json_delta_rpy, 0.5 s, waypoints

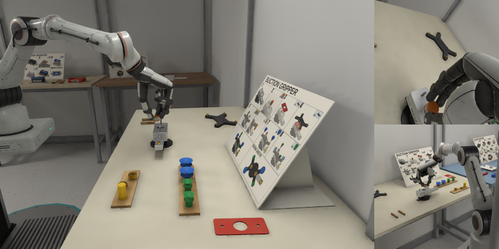R 717 -278 975, 1 2 -100, 84 54 2, 19, tips 21 44 177, 34 83 179, 9 85 178, -14 61 80, -31 59 72. Base. Camera 696 -1262 1253, 13 94 -31, 99 -15 -2

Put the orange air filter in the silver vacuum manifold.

{"arm": {"position": {"x": 13.4, "y": -2.7, "z": -12.8}, "rotation": {"roll": 0.1, "pitch": -0.6, "yaw": 0.6}, "grip": 0.03, "thumb": {"thumb_x": 2.5, "thumb_y": 14.2, "thumb_z": -3.7}, "index": {"index_x": -2.0, "index_y": -9.5, "index_z": -3.1}, "middle": {"middle_x": -0.2, "middle_y": -5.3, "middle_z": -2.2}, "ring": {"ring_x": -0.2, "ring_y": 0.7, "ring_z": -0.4}, "little": {"little_x": 0.6, "little_y": -0.2, "little_z": 0.4}}}
